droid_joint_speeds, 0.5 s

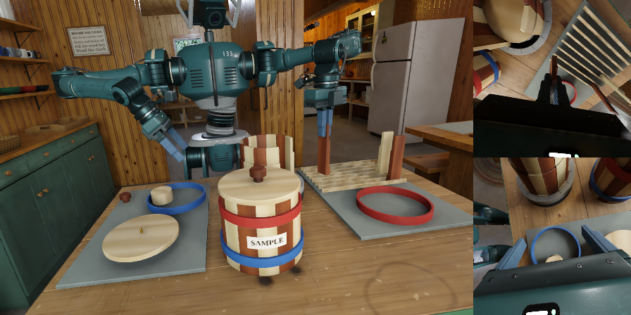R joints 87 53 -94 107 -72 58 137, 441 -118 171, 0 55 -84, 100 1 0, 110. L joints 103 54 -106 97 97 -84 -117, 481 288 194, 0 0 -100, -37 93 -1, 8. Torso joints 476. Base. Camera 1155 -17 372, -95 7 -32, 10 99 -8

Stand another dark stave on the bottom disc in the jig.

[0.00, 0.00, 0.00, 0.00, 0.00, 0.00, 0.00, 0.00, -0.01, -0.25, 0.02, -0.03, 0.03, 0.01, -0.50, 1.00, -0.001, 0.000, 0.000, 0.000]
